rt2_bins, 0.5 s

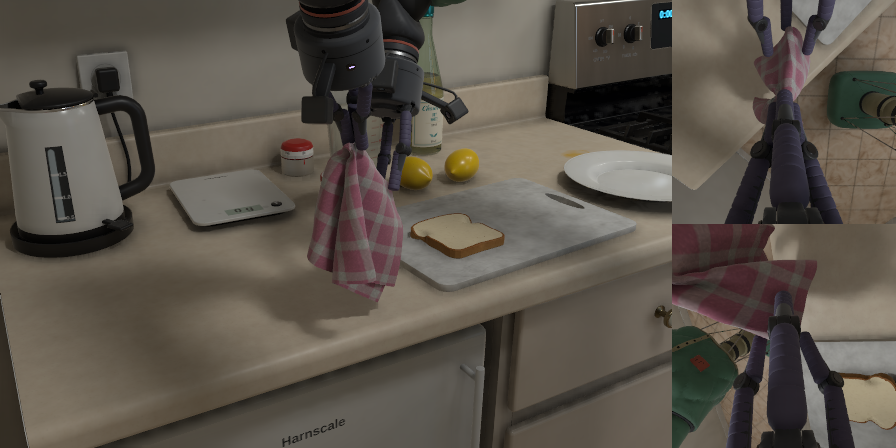R 650 -253 149, 0 54 -84, 90 -37 -24, 44. L 654 -178 227, 0 -43 -90, -88 -44 21, 4. Camera 446 543 443, 28 -88 -39, -95 -30 -2

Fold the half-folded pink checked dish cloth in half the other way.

0 128 128 128 128 128 128 147 128 128 128 128 128 128 255
